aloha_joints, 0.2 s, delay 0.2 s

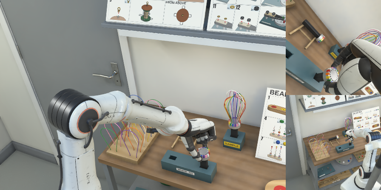R joints 33 4 129 -36 8 11, 498 -305 110, -9 -27 -96, 94 -33 1, 26, tips 21 34 176, 22 99 178, 9 64 89, -14 61 80, -31 59 72. Torso joints 556. Base. Camera -477 -362 1098, 79 21 -57, 15 -98 -14
[0.576, 0.077, 2.258, -0.626, 0.146, 0.187, 0.19, 0.021, 0.034, 0.176, 0.022, 0.099, 0.178, 0.009, 0.064, 0.089, -0.014, 0.061, 0.080, -0.031, 0.059, 0.072, 0.556, 0.000, 0.000, 0.000]

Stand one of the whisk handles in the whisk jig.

[0.576, 0.080, 2.258, -0.625, 0.147, 0.185, 0.22, 0.021, 0.031, 0.176, 0.021, 0.103, 0.178, 0.009, 0.064, 0.089, -0.015, 0.060, 0.080, -0.030, 0.059, 0.073, 0.556, 0.000, 0.000, 0.000]
